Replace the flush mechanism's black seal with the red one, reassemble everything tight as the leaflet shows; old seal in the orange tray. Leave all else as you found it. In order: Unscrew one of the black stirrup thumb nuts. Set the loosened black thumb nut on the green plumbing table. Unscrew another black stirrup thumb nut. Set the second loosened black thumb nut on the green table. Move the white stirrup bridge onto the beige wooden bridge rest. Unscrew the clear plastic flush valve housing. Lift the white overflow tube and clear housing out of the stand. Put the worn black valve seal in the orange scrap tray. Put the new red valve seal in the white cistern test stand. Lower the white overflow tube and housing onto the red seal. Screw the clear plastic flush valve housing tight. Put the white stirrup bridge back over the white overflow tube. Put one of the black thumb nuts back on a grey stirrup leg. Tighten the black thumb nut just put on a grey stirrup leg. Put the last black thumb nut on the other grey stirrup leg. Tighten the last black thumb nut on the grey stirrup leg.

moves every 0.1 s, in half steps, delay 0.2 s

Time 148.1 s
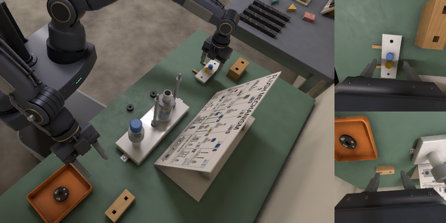C559 R463665298544583466561500579055e391561346 L561682418500600499579500439073e490605445

L498518500
hold
hold
L498500500502498500472
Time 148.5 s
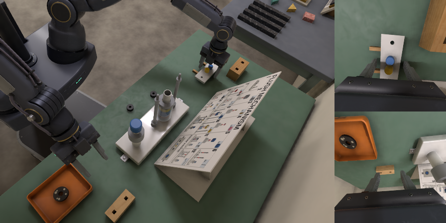C559 R463665298544583466561500579055e390561346 L560688418500600499579500439073e491607445

hold
L498500500500500500500
hold
hold
hold
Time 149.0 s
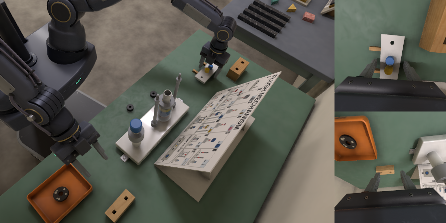C559 R463665298544583466561500579055e390561346 L560687418500600500580500440073e491607445

hold
hold
hold
L498500500500500498490
hold
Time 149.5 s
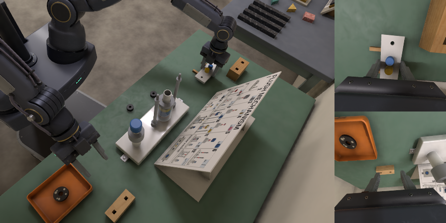C559 R463665298544583466561500579055e390561346 L560687418500600500580500439052e491607445

hold
hold
hold
hold
L498474500
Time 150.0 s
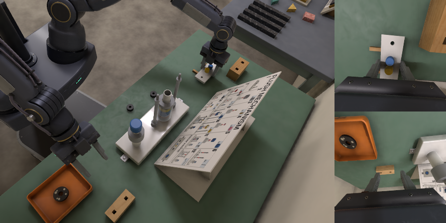C559 R463665298544583466561500579055e390561346 L560687418500600500580500440052e491607445

L496446498
L490420492
R498502500 L476414482
L456416466
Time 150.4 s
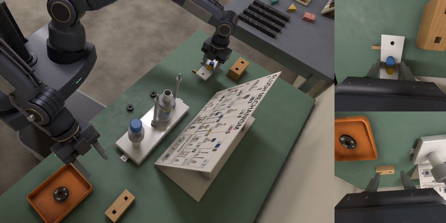C559 R463664298544583466561500579055e390561346 L560680418500600500580500440052e490604445

L440428454
L430434446
L428436446
L426436446
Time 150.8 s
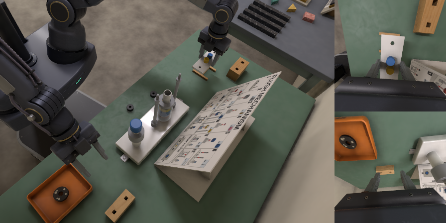C559 R463665298544583466561500579055e391561346 L551663411501600500580499440052e483593445

L428438448
L428438448
L426436446
L422434444
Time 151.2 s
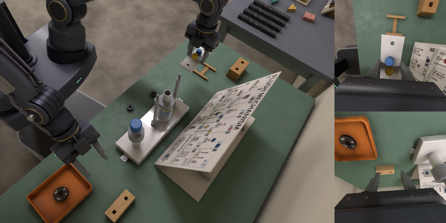C559 R463665298544583466561500579055e391561346 L538652401501600500580499439052e473582444

L426440446
L430446440
L436452434
L444462424
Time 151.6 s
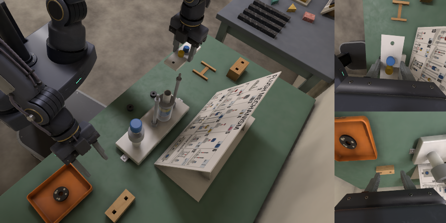C559 R463665298544583466561500579055e391561346 L521637388501600500580499440052e465574443

L450472414
L460484410
L470490410
L488504426
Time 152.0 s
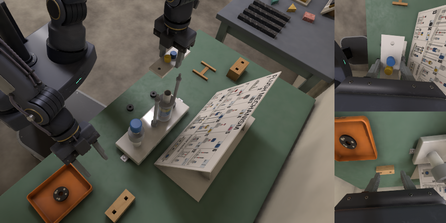C559 R463665298544583466561500579055e391561346 L511629374500600500580500440052e463573436

L504516448
L518522466
L522522476
L514516488
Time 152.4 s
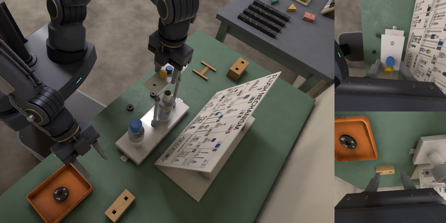C559 R463665298544583466561500579055e391561346 L508630357500600500580500440052e465577424

hold
hold
hold
hold
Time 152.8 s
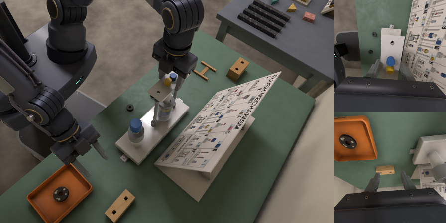C559 R463665298544583466561500579055e390561346 L511632355500600500580500440052e468580420

hold
L498502502
L498502504
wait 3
L498502502
L498504504
L498508504
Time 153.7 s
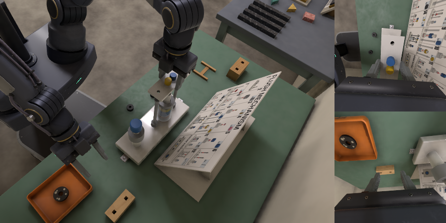C559 R463665298544583466561500579055e391561346 L511632355500600500580500440052e468579420

L498510504
L498512502
L496514502
L496514502
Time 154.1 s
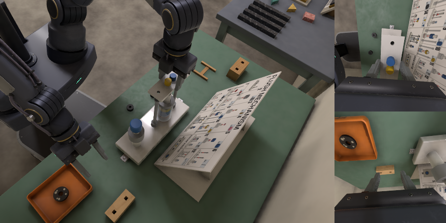C559 R463665298544583466561500579055e391561346 L511634355500600500580500440052e468579421

L498512502
L498512502
L498514500
L498512500
